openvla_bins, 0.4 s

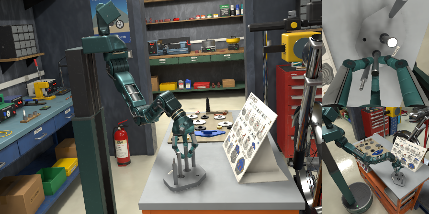R 105 196 1433, 12 98 13, -81 2 58, 14, tips 0 -14 151, 14 8 152, -14 8 152. Base. Camera 633, -9 -97 -24

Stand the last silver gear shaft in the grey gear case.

124 91 124 128 128 128 58 128 120 129 135 132 128 121 132 128 128 128 128
